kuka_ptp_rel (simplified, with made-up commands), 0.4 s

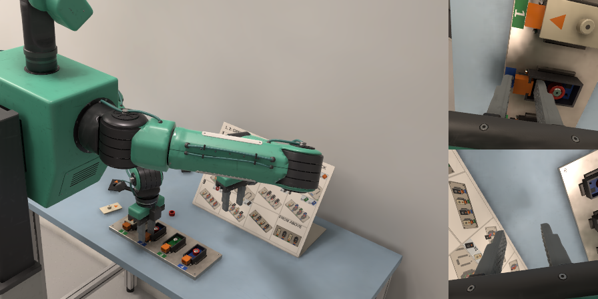R joints 86 61 -110 118 -104 69 -16, 478 -307 135, 1 0 -100, -97 26 -1, 45. L joints 65 -5 -112 105 -120 80 27, 285 -132 39, 1 1 -100, 100 1 1, 29. Torso joints 801. Base. Camera -720 -1057 1126, 72 48 -49, 59 -80 8

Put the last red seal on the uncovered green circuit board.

R: PTP_REL {A1 -0.01, A2 -0.14, A3 0.01, A4 -0.10, A5 0.03, A6 0.03, A7 0.04}
L: PTP_REL {A1 6.12, A2 3.90, A3 2.69, A4 2.84, A5 5.22, A6 -0.45, A7 -12.64}
L: GRIP(29.3)
